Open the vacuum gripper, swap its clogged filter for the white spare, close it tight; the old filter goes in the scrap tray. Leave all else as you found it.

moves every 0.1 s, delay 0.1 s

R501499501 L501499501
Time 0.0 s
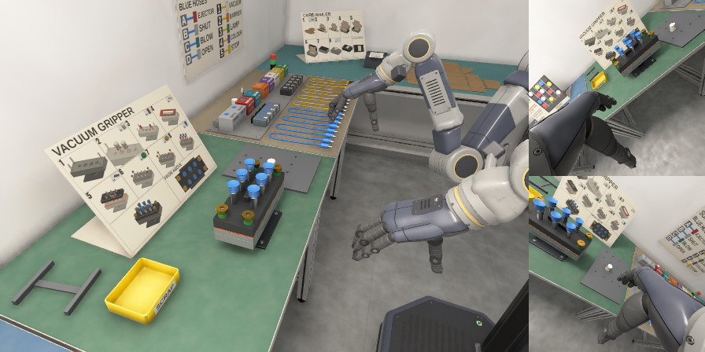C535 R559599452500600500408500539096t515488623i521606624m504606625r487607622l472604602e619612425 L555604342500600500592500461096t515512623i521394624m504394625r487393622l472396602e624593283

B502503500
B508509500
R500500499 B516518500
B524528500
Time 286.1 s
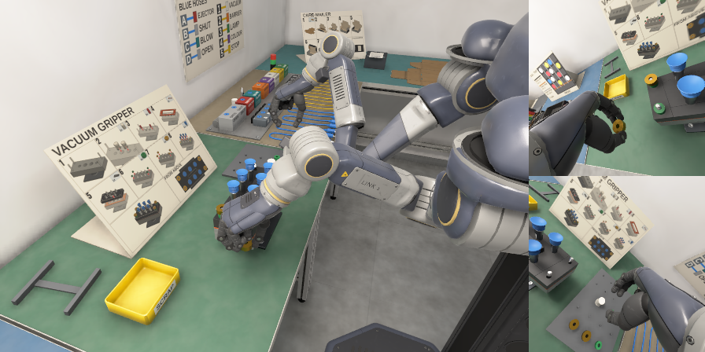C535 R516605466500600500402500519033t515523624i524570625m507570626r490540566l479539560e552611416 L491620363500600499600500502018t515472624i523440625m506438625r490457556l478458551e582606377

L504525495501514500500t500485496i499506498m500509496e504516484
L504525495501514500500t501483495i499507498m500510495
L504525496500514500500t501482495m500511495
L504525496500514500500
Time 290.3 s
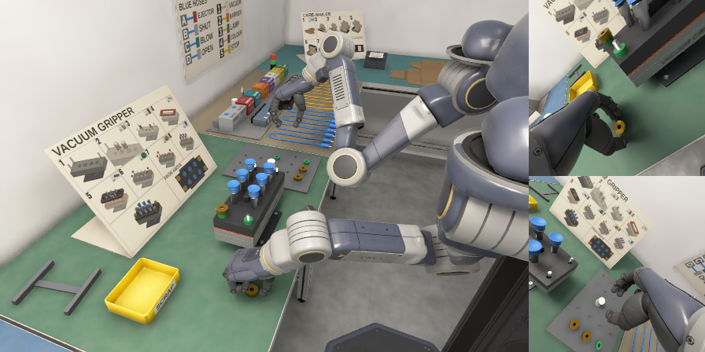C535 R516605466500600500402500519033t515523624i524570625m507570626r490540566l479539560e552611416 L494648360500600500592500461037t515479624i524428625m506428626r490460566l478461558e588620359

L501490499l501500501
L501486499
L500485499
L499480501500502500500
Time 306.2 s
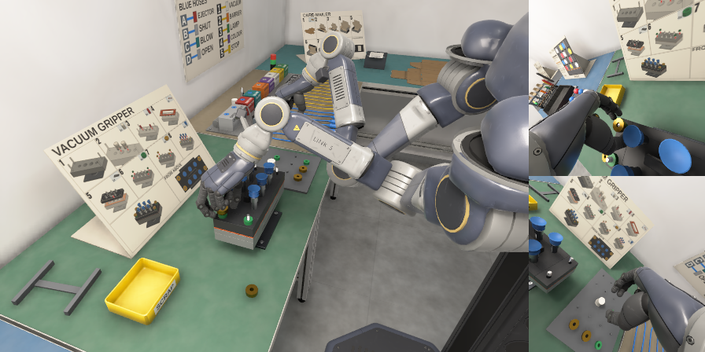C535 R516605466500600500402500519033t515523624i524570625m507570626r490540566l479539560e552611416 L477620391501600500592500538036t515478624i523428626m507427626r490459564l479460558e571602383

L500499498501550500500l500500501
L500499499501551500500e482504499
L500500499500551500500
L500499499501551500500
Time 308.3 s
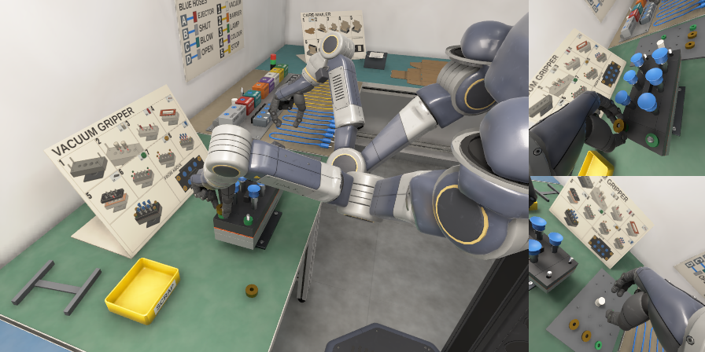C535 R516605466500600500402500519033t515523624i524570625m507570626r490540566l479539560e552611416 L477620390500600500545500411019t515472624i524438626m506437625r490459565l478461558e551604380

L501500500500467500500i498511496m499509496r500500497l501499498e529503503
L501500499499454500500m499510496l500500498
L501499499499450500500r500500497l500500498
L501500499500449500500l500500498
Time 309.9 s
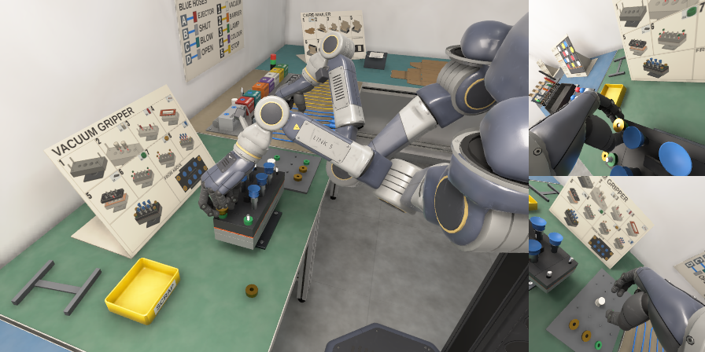C535 R516605466500600500402500519033t515523624i524570625m507570626r490540566l479539560e552611416 L477619390500600500589500545021t515472624i525437626m506435625r490458556l478458551e571601384

Lt500504500i499497500m500496500
Lt500506500i500491499m500494500r500500503l501502502
Lt500504500i500493500r500501503l500502505
Li500496500r500501507l500501504
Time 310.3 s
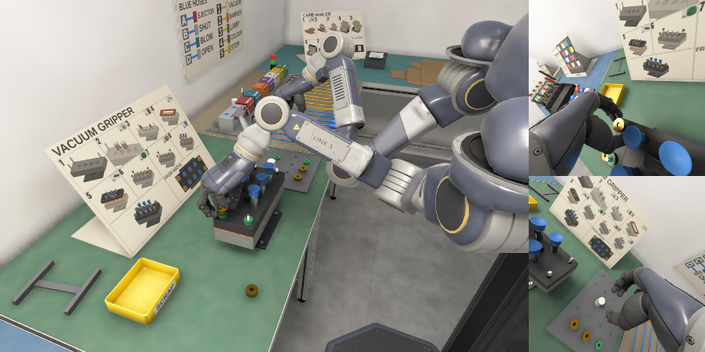C535 R516605466500600500402499519033t515523624i524570625m507570626r490540566l479539560e552611416 L477620390500600500589500545032t515477624i524430625m506430625r490458558l479460552e571601384

Ll500501503
L501499499500504500500r500500504l500500502
L501500499500522500500r500500502
L501500499500541500500r500500502l501500502e505508494
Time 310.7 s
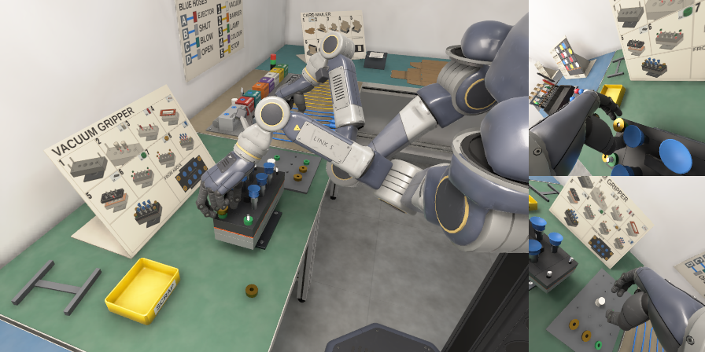C535 R516605466500600500402500519033t515523624i524570625m507570626r490540566l479539560e552611416 L477620391501600500592500539035t515478624i524428626m506428625r490459564l478461556e571601384

L501499498501549500500
L500499498501551500500l500500502
L500499498500551500500r500500501l500500502
L500499499500551500500
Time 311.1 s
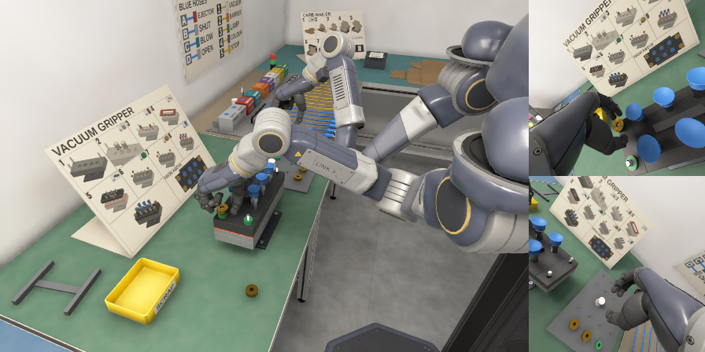C535 R517605466500600500402499519033t515523624i524570625m507570626r490540566l479539560e552611416 L478620390501600499594499466035t515478624i524428626m506428625r490459566l479461559e570604381

L500500499501551500500e459496500
L500500499501548500500
L501499499501530500500
hold
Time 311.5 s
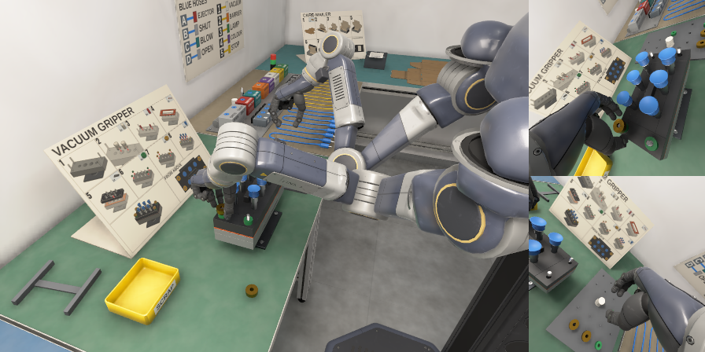C535 R516605466500600500402499520033t515523624i524570625m507570626r490540566l479539560e552611416 L477620390499600499549500413035t515478624i524428626m506428625r490459566l479461560e553604381

hold
L501499499500500500500
hold
Lt500496500i500505500m500505500
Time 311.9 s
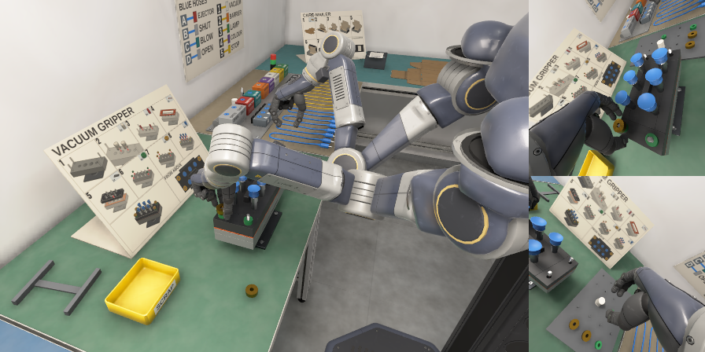C535 R517605466500600500402499519033t515523624i524570625m507570626r490540566l479539560e552611416 L477619390499600500545500411035t515478624i524428626m506428625r490459566l479461560e551603380

Lt500495500i500506500
Lt500495500i500506500m500505500
Lt500496500i500506500m500505500
Lt500496500i500506500m500505500
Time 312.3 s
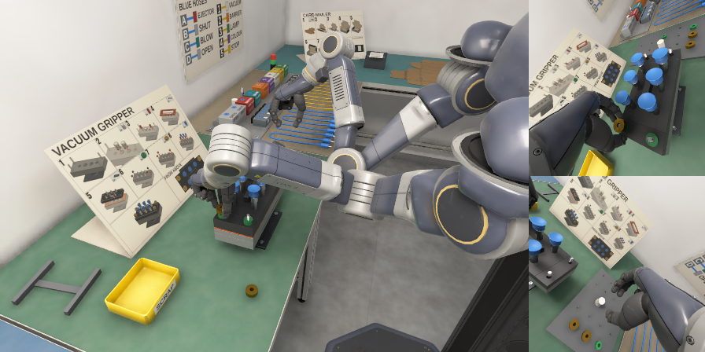C535 R516605466500600500402500519033t515523624i524570625m507570626r490540566l479539560e552611416 L477620390500600500546500411025t515474624i524434626m506434625r490459566l479461560e551603380

Lt500501500i500506500m500506500
L501500499500497500500t500497499i500503499m500502499
L501500499500479500500t501488497i499505498m500504498r500500498l500500498e519501503
L501500499500459499500t502480494i499508497m499507496r500500497
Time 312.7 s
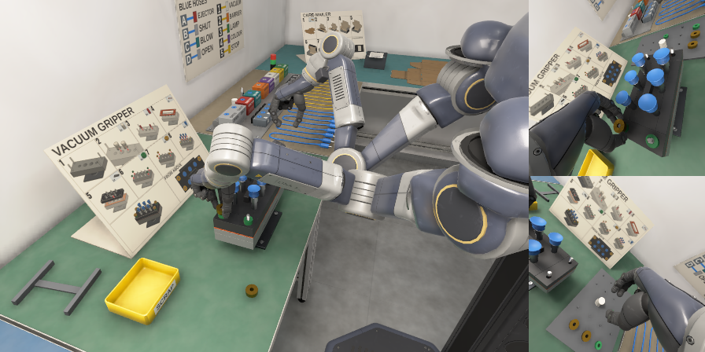C535 R516605466500600500402500519033t515523624i524570625m507570626r490540566l479539560e552611416 L477620390500600500551500414021t515473624i524438626m506437626r490459566l479461560e551603380

L502500499500450500500t503479494i498509497m499509496r500500497l501500497
L501499499500449501500i498510497m499510496r500500497e537500501
L501499499500449500500m500511496r500500497l501499497
L501500499499449500500r500500497
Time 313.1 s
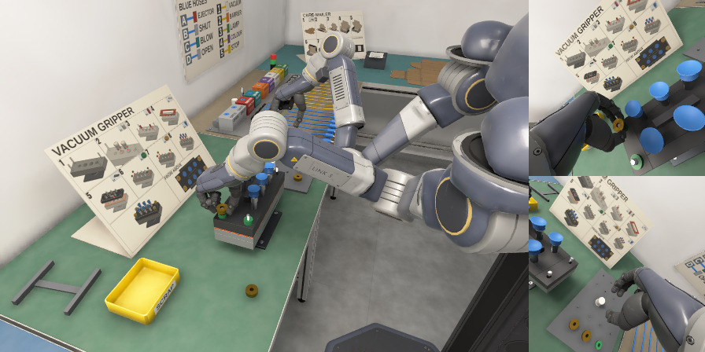C535 R517605466500600500402500519033t515523624i524570625m507570626r490540566l479539560e552611416 L477620390501600500596499472018t515470624i524438626m506437625r490460562l479461556e568604381

L501500499499449500500i498511496r500500497l500500498
L501499499499452500500r500500497l500500498
L501499499499470501500
Lr500499498l500499498
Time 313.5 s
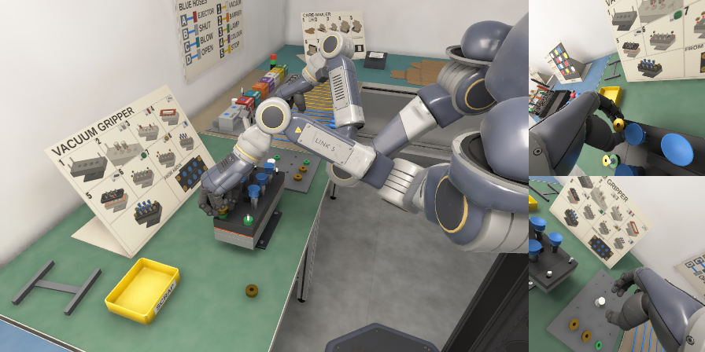C535 R516605466500600500402500519033t515523624i524570625m507570626r490540566l479539560e552611416 L477620390500600500591500542018t515470624i524438625m506437625r490460559l479460553e572600384

L501499499500498500500
hold
Lt502481494r499499499l500499499
Lt501486496i499508498m500508497r500499499
Lt500495499i500503499m500503499
Lt500501500i500499500m500499500r500501501l500501501
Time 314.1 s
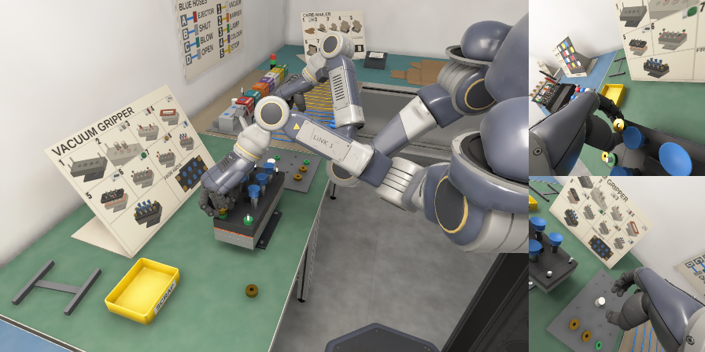C535 R516605466500600500402499519033t515523624i524570625m507570626r490540566l479539560e552611416 L477619390500600500589500546019t515471624i524438626m507436626r490458557l478458551e571600384

Lt500502500i499498500m500498500r500501501
Lt500503500i499497500m500497500
Lt500504500i500496500m500496500
Lt500506500i500492500m500493500r500500502l501501503
Lt500504500r500499504l501501504
Li500496500m500497500r500501505l500501502
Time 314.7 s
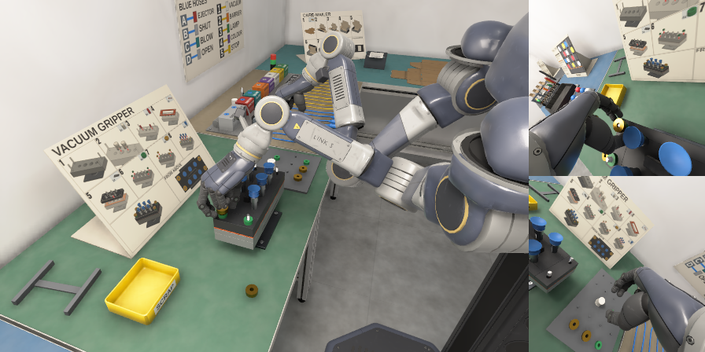C535 R516605466500600500402500519033t515523624i524570625m507570626r490540566l479539560e552611416 L477619390500600500589500546033t515477624i524430626m507429626r490459559l479460554e571600384

Lr500501504l500500502
L501500499500504500500r500501504l500500502
L501500499500522499500r500500502e505503497
L501500498500541499500r500500502l500500502
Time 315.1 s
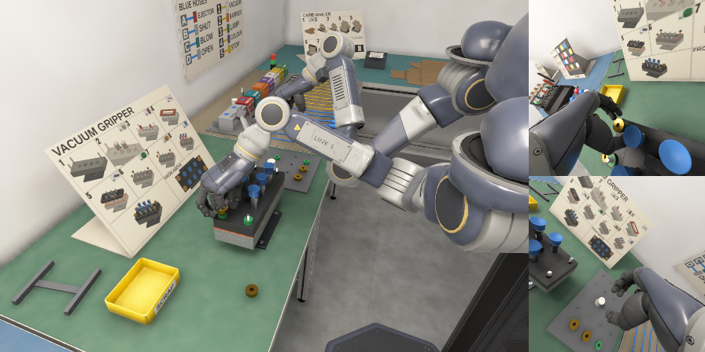C535 R516605466500600500402500519033t515523624i524570625m507570626r490540566l479539560e552611416 L477620391500600499592500539036t515478624i524428626m507428626r490460564l478461557e571600384

L501499498501549500500
L500499498501551501500l500500502
L500499498500551501500
L500500499500551500500e465499502
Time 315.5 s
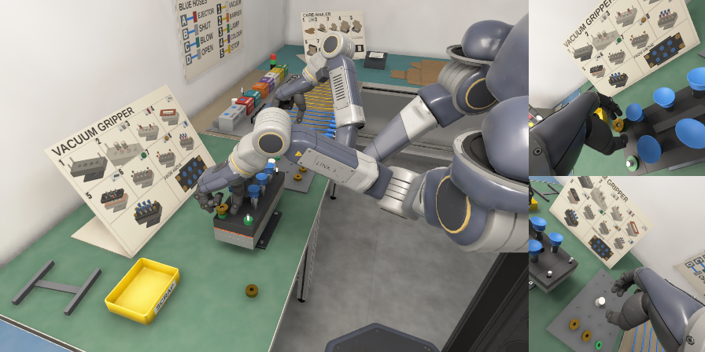C535 R517605466500600500402499519033t515523624i524570625m507570626r490540566l479539560e552611416 L477620390500600499594500466036t515479624i524428626m507428626r490460566l478461559e570603382

L500500499501551500500
L501499499501548500500
L501498498501530500500
L501499498501511499500
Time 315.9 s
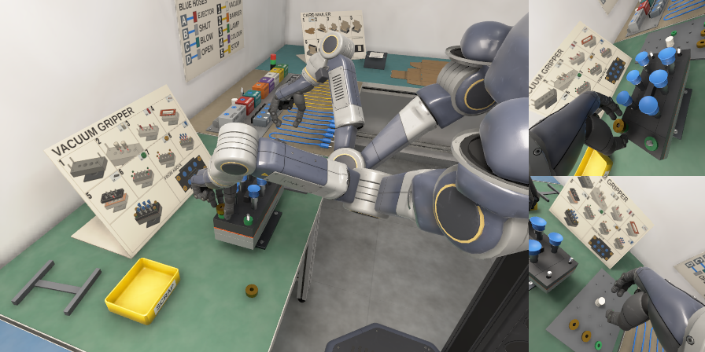C535 R516605466500600500402500519033t515523624i524570625m507570626r490540566l479539560e552611416 L477620390499600499549500413036t515479624i524428626m507428626r490460566l478461559e554603381

Le497495502
hold
L501499500
Lt500496500i500505500m500505500
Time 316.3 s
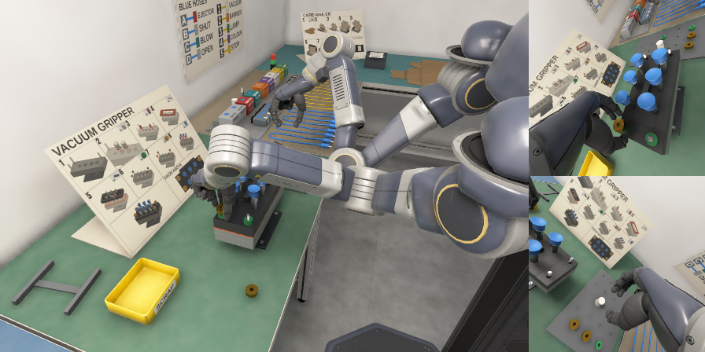C535 R517605466500600500402499520033t515523624i524570625m507570626r490540566l479539560e552611416 L477619390500600500545500411036t515479624i524428626m507428626r490460566l478461559e551602382

Lt500495500i500506500m500506500
Lt500495500i500506500m500506500
Lt500496500i500506500m500506500
Lt500496500i500506500m500506500
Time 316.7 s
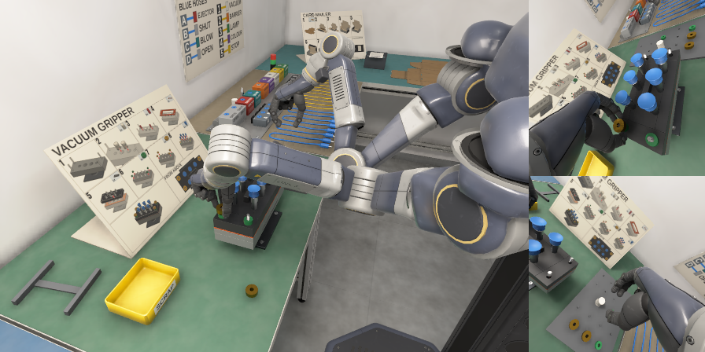C535 R516605466500600500402500519033t515523624i524570625m507570626r490540566l479539560e552611416 L477619390500600500545500411024t515473624i524434626m507434626r490460566l478461559e551602382

Lt500496500i500506499m500504499
L500500499500496500500t500499500i500502500
L501500499500478500500t501491497i499504498m499506497r500500499l501500499
L501500499499459500500t502483495i498508497m499509496r500500497l501500497
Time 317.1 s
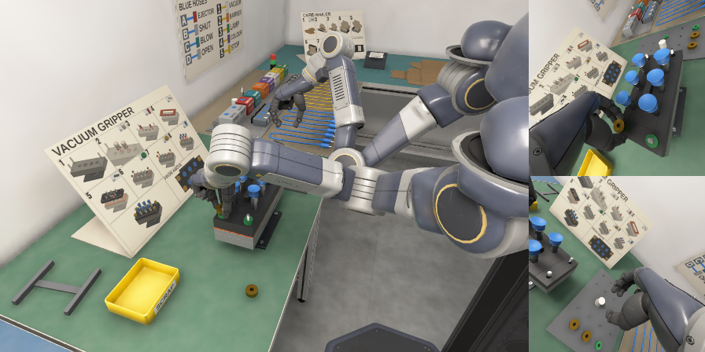C535 R516605466500600500402500519033t515523624i524570625m507570626r490540566l479539560e552611416 L477619390500600500551500414020t515473625i524438626m507437626r490460566l478461559e552602382

L501500499499450500500t502479493i498510496m499511495e541503502
L501499499500448500500i498509497r500500497l500500497
L501499499500449501500t502481494r500500497
L501499499499449501500l500499498
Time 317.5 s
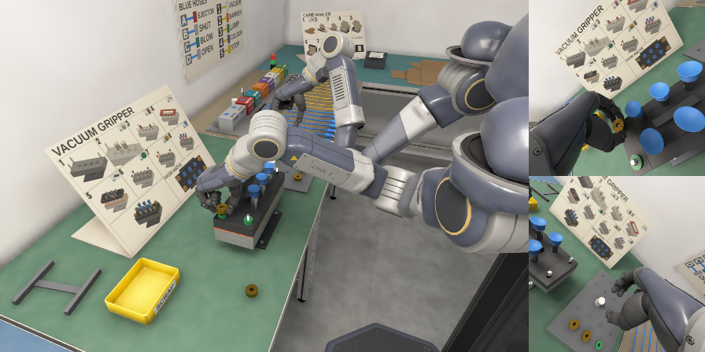C535 R517605466500600500402500519033t515523624i524570625m507570626r490540566l479539560e552611416 L477620390501600500596499472018t515470624i524439625m506437625r491460562l479461556e568603382

L501499499499449500500m500511496r500500497l501499498
L501499499500452500500e498485509
L501499499500470501500i499510497r499499497l500499498
hold
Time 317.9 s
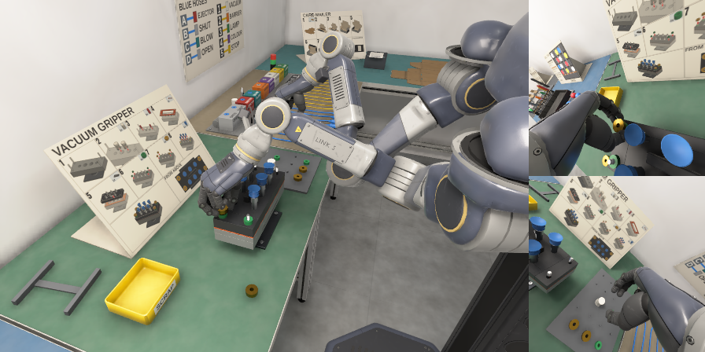C535 R516605466500600500402500519033t515523624i524570625m507570626r490540566l479539560e552611416 L477619390500600500591500542018t515470624i523439625m507437626r491460559l479460554e572599384

hold
L501499499500500499500i498509497r500499499l500499498
hold
Lt501486496i498507498m499508497l500500499
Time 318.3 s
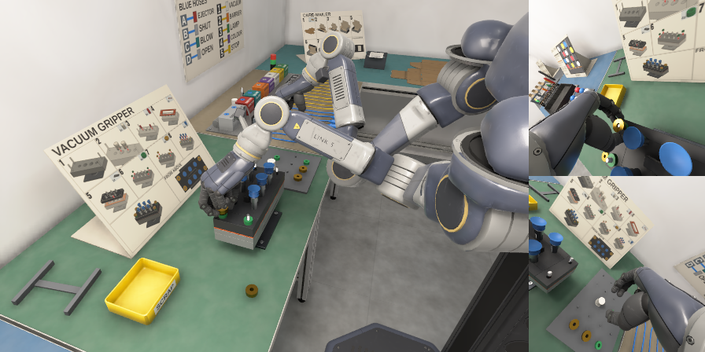C535 R516605466500600500402500519033t515523624i524570625m507570626r490540566l479539560e552611416 L477619390500600500589500545018t515470624i524439625m507437626r490459557l478458551e572598385

Lt500495499i500502499m500503499l500501501
Lt500501500i500499500m500499500r500501501
Lt500502500i500498500m500498500
Lt500503500i500497500m500497500
Lt500504500i500496500m500496500
Lt500506500i500492500m500493500r500500502l501501502
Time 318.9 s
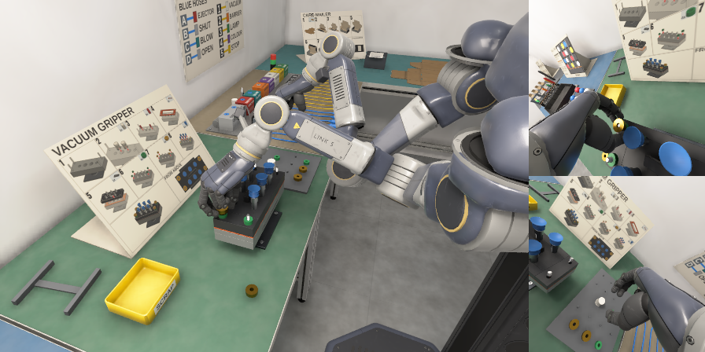C535 R516605466500600500402499519033t515523624i524570625m507570626r490540566l479539560e552611416 L477619390500600500589500545023t515473624i524436625m507434626r490460558l478459552e572598385

Lt500504500m500495499r500500506l501502505
hold
Lr500501503l500501503
L501499499500503500500r500500502l500500503
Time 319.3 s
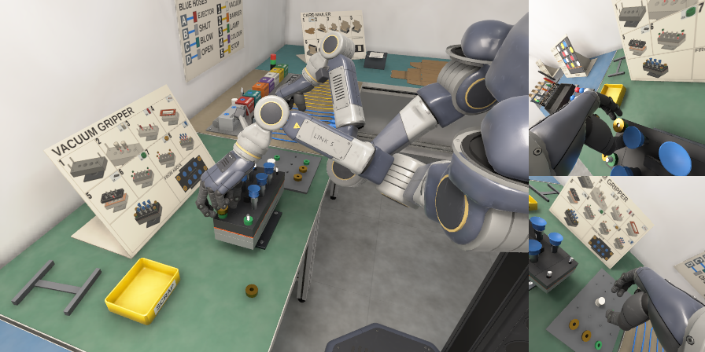C535 R516605466500600500402500519033t515523624i524570625m507570626r490540566l479539560e552611416 L477619390500600500589500545035t515478624i524428625m507428625r490460563l479461556e572598385

L501500499500521500500r500500502l500500502
L501501499500541500500i499500500
L501500498500550500500r500500501l500500501
L500499498501551500500r500500501e487504499
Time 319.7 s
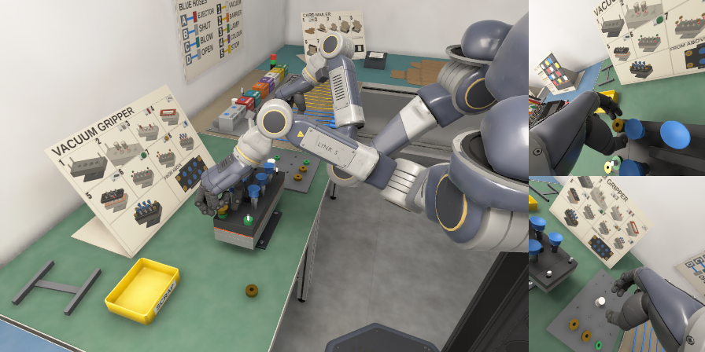C535 R517605466500600500402500519033t515523624i524570625m507570626r490540566l479539560e552611416 L477620391501600499599499514036t515478624i524428625m507428625r490460565l479461559e573601383

L500499498501551500500
L500499499501551500500
L500499499501551500500e458496501
L500499499501548500500
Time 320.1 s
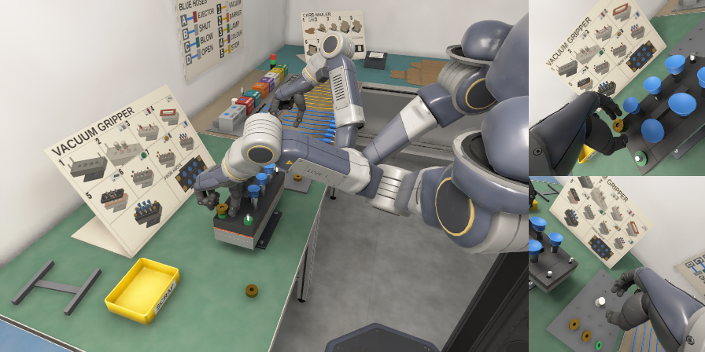C535 R516605466500600500402500519033t515523624i524570625m507570626r490540566l479539560e552611416 L477620390501600499580499440036t515478624i523428625m507428625r490460566l479461560e563602383

L501499498501530500500
L501499498501510500500
hold
L502499499500500500500
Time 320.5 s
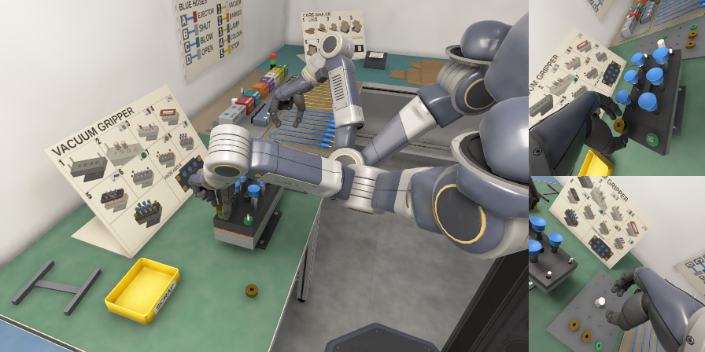C535 R516605466500600500402500519033t515523624i524570625m507570626r490540566l479539560e552611416 L477619390500600500545500411036t515478624i523428625m507428625r490460566l479461560e552601382

L501500499t500496500i500504500m500504500
Li500505500
Lt500496500i500505500m500504500
Lt500496500i500505500m500504500
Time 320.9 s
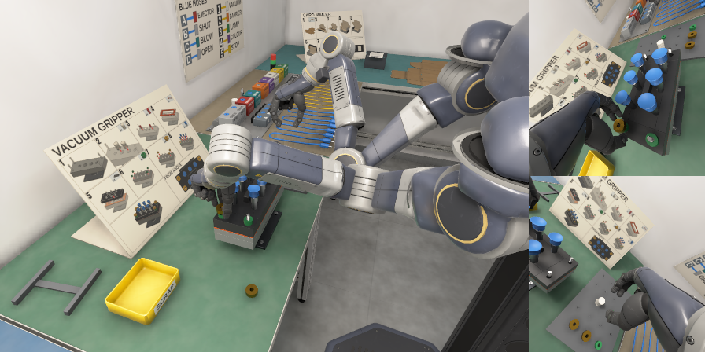C535 R516605466500600500402500519033t515523624i524570625m507570626r490540566l479539560e552611416 L477619390499600500545500411030t515476624i523431625m507431625r490460566l479461560e552601382

Li500505500m500504500
Lt500497500i500505500m500504500
Lt500501500m500505500
Lt501500500i500502499m499500500
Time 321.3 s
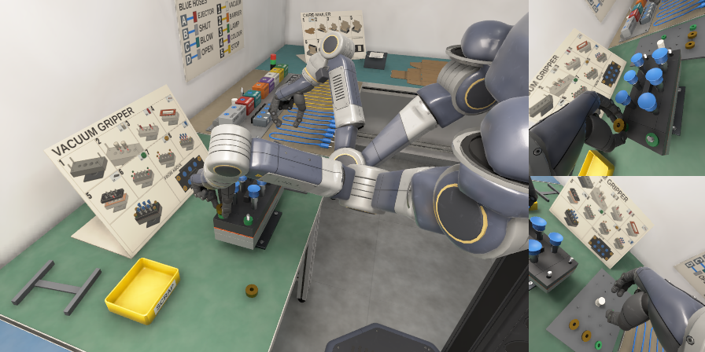C535 R516605466500600500402500519033t515523624i524570625m507570626r490540566l479539560e552611416 L477619390500600500545500411022t515473624i524437626m507436626r490460566l479461560e552601382

Lt501492498i500504498m499502498r500500499l500500499
Lt502483495i499507497m500505497r500500497l501500497
L501499499500496500500t502479494i498510497m500508497
L501499500500478500500t501481494m500508497r500500497l501499497e519500504
L501499500500459500500r500500497l501500497
L501499499500451500500r500500497l500500498
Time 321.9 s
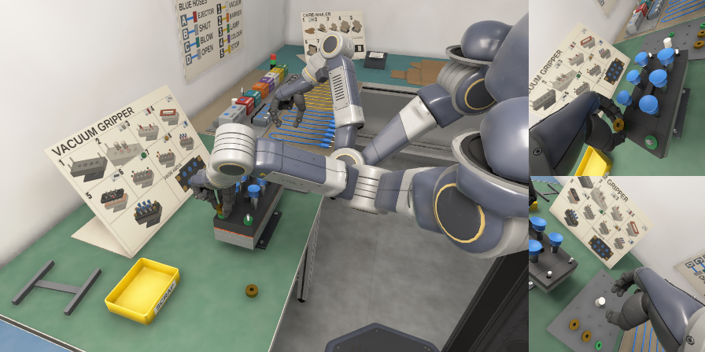C535 R516605466500600500402500519033t515523624i524570625m507570626r490540566l479539560e552611416 L477620390500600500558500418018t515470624i523438625m506436624r490460563l479461556e556601383

L500499499500449500500r500500497l500500498e537499500
L500499499499448500500t503483495r500500497l500500498
L501499499499449500500
L501499499499449501500r500499498l500499498
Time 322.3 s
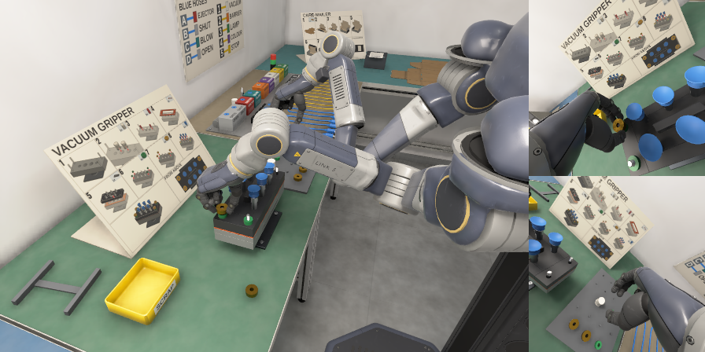C535 R517605466500600500402500520033t515523624i524570625m507570626r490540566l479539560e552611416 L477619390501600500598499482018t514470624i523438625m506436625r490460559l479461553e571601383

L501499499499452501500
L501499499500470501500
Lr499499499l500499499
hold
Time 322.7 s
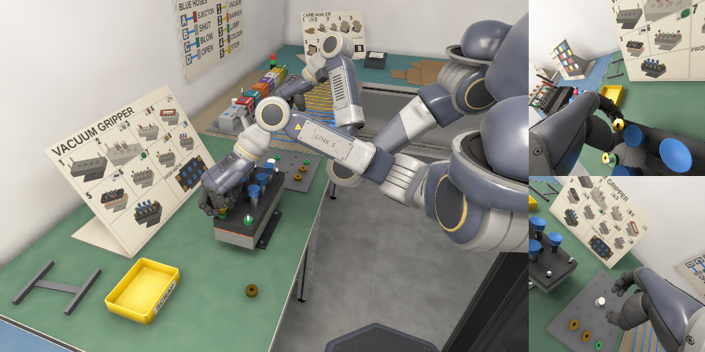C535 R516605466500600500402500519033t515523624i524570625m507570626r490540566l479539560e552611416 L477619390500600500590500544018t514470624i523438625m506436625r491459557l479460552e572598385

hold
Lt502487496i499508498m500507498r500499500
Lt501496499i500503499m500502499
Lt500501500i500499500m500499500r500501500
Lt500502500i500498500m500498500r500501500
Lt500503500i499497500m500497500
Lt500504500i499496500m500496500
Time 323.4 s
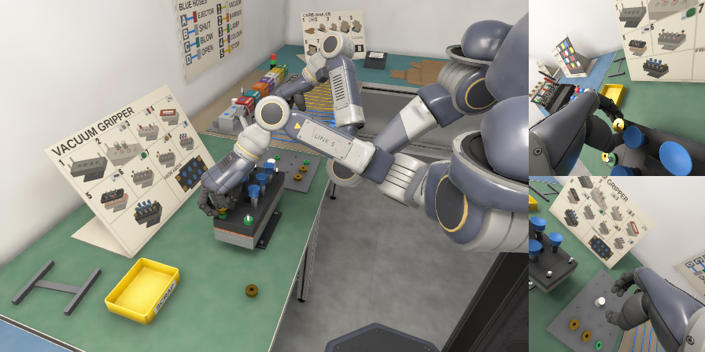C535 R516605466500600500402499519033t515523624i524570625m507570626r490540566l479539560e552611416 L477619390500600500589500545023t514472624i524436625m506434625r490459557l478459551e572598385

Lt500505500i500492500m500495500r500501502l501502502
Li500494500r500501506l500502505
hold
Lt501502500
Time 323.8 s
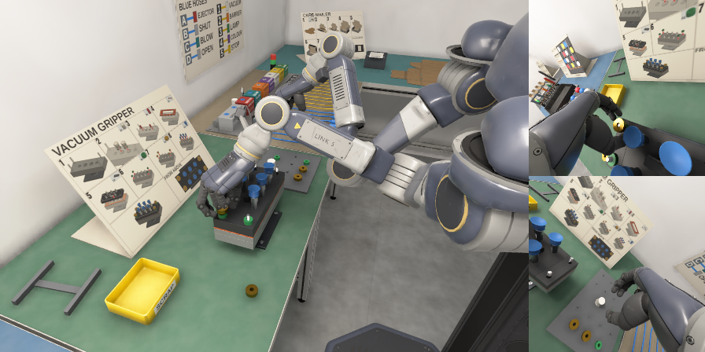C535 R516605466500600500402500519033t515523624i524570625m507570626r490540566l479539560e552611416 L477619390500600500589500545034t514477624i523428625m506429625r490460561l479461554e572598385

L500499499500503500500r500500502l500500502
L501500499500521499500r500500502e505502499
L501500499500541499500r500500502l501500502
L501499498500550500500r500500502
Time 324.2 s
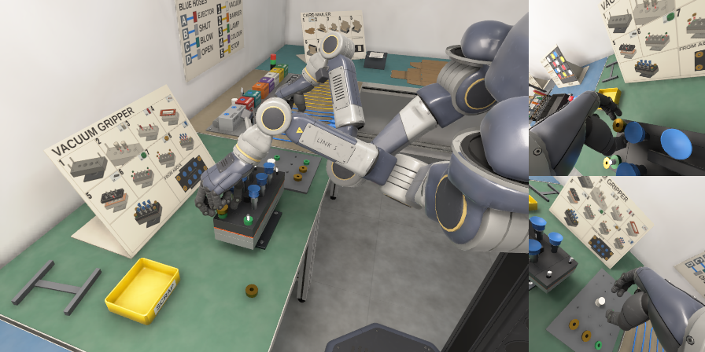C535 R516605466500600500402500519033t515523624i524570625m507570626r490540566l479539560e552611416 L477620391501600500597499524035t515479624i523428625m506428625r490460564l478461557e573598385

L501499498500551501500r500500502l500500502
L500499498501551501500
L500500499501551500500e464498502
L500500499500551500500
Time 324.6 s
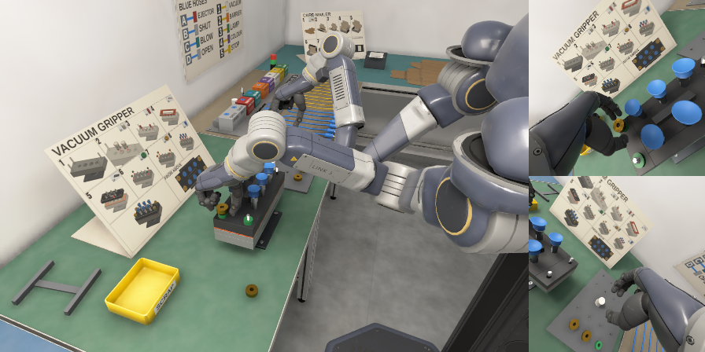C535 R517605466500600500402499519033t515523624i524570625m507570626r490540566l479539560e552611416 L477619390500600499586500449035t515479624i523428625m506428625r490460566l478461559e568601384

L501499499501548500500
L501499499501530500500
hold
L502499499500502499500
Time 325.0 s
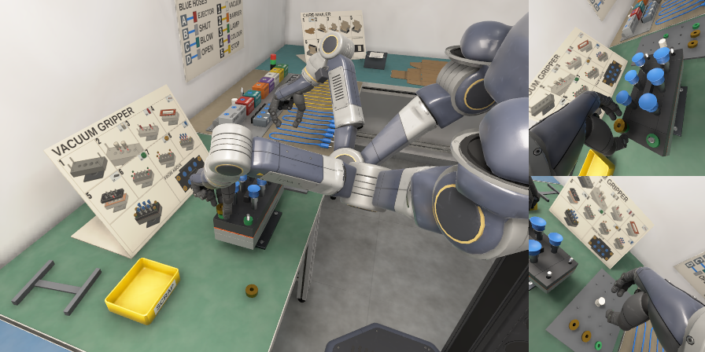C535 R516605466500600500402500519033t515523624i524570625m507570626r490540566l479539560e552611416 L477619390499600500546500411035t515479624i523428625m506428625r490460566l478461559e553600383

hold
hold
Lt500497501i500504500m500503501
Lt500496501i500505500m500504501
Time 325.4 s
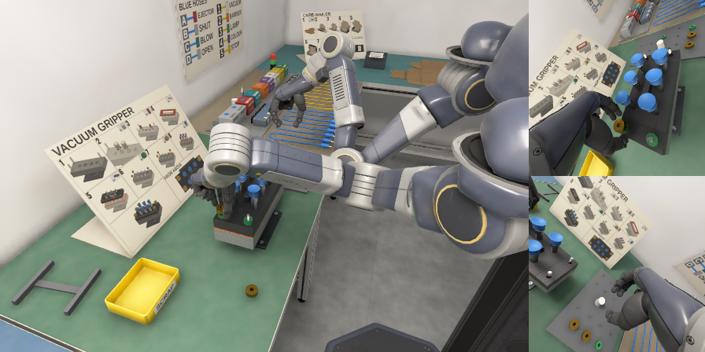C535 R516605466500600500402499519033t515523624i524570625m507570626r490540566l479539560e552611416 L477619390500600500545500411035t515479624i523428625m506429625r490460566l478461559e552600383

Lt500496500i500505500m500505500
Lt500495500i500505500m500506500
Lt500495500i500505500m500506500
Lt500495500i500505500m500506500
